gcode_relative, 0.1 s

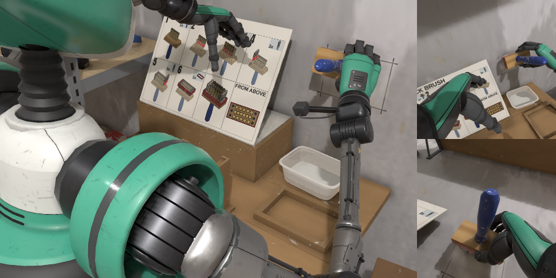R 685 -173 328, 85 46 -27, 31 0 95, 54, tips 17 8 125, 20 78 125, 5 78 125, -13 77 121, -28 79 110. L 529 35 357, 18 -35 -92, -98 1 -20, 96, tips 15 12 123, 21 -104 125, 4 -106 126, -12 -107 122, -28 -105 102. Base. Camera -203 -494 692, 66 54 -53, 63 -78 -1

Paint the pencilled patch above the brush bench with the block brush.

T1 G91 G1 X0.5 Y-6.0 Z0.1 A0.0 B0.0 C0.0 S39.6
